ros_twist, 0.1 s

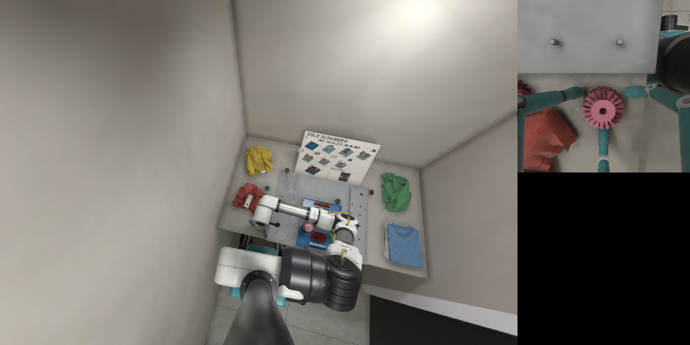R 228 24 796, 0 0 -100, -83 56 0, 66, tips 0 -39 199, 34 20 200, -34 20 200. Base. Camera 32 4 2031, 40 7 -92, 16 -99 0

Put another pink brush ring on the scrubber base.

twist: {linear: {x: 0.000, y: 0.000, z: 0.000}, angular: {x: 0.00, y: 0.00, z: 0.00}}
gripper: {position: 0.044}
thumb: {thumb_x: 0.000, thumb_y: 0.035, thumb_z: 0.000}
index: {index_x: -0.028, index_y: -0.017, index_z: 0.000}
middle: {middle_x: 0.034, middle_y: -0.017, middle_z: 0.000}
cmd_vel: {linear: {x: 0.000, y: 0.000}, angular: {z: 0.00}}
